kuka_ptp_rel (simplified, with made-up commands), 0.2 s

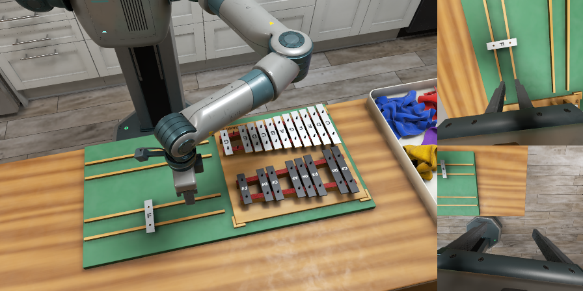R joints -16 135 27 111 132 -80 34, 480 -365 1140, 0 0 -100, 0 -100 0, 128. L joints 91 33 -90 90 91 -90 -27, 662 182 897, 0 0 -100, -99 -12 0, 28. Torso joints 631. Base. Camera 1095 259 1727, -57 1 -82, 6 100 -3

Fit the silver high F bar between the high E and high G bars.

L: PTP_REL {A1 -0.09, A2 -3.60, A3 0.02, A4 -2.53, A5 0.15, A6 -0.33, A7 -18.73}
